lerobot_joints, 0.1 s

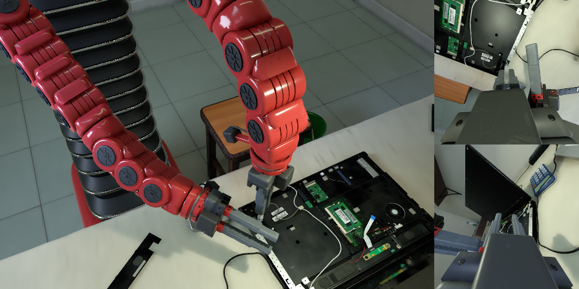R joints -14 15 -4 3 136 -9 -81, 760 172 112, 77 61 -16, 13 -40 -91, 24. L joints -9 33 9 -9 -3 -21 24, 692 198 124, 0 -1 -100, 52 -86 1, 10. Torso joints 732. Camera 1018 -49 763, -60 27 -75, 43 91 -1
{"right_j1.pos": -14.3, "right_j2.pos": 15.4, "right_j3.pos": -3.6, "right_j4.pos": 3.1, "right_j5.pos": 136.5, "right_j6.pos": -8.8, "right_j7.pos": -81.3, "right_grip.pos": 30, "left_j1.pos": -9.4, "left_j2.pos": 33.0, "left_j3.pos": 9.1, "left_j4.pos": -8.8, "left_j5.pos": -2.6, "left_j6.pos": -21.1, "left_j7.pos": 23.7, "left_grip.pos": 12, "t1.pos": 731.7}

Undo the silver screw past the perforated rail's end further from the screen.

{"right_j1.pos": -14.2, "right_j2.pos": 15.4, "right_j3.pos": -3.6, "right_j4.pos": 3.1, "right_j5.pos": 136.2, "right_j6.pos": -8.8, "right_j7.pos": -81.1, "right_grip.pos": 30, "left_j1.pos": -17.9, "left_j2.pos": 31.4, "left_j3.pos": 14.7, "left_j4.pos": -6.2, "left_j5.pos": -2.0, "left_j6.pos": -23.0, "left_j7.pos": 57.4, "left_grip.pos": 0, "t1.pos": 731.4}
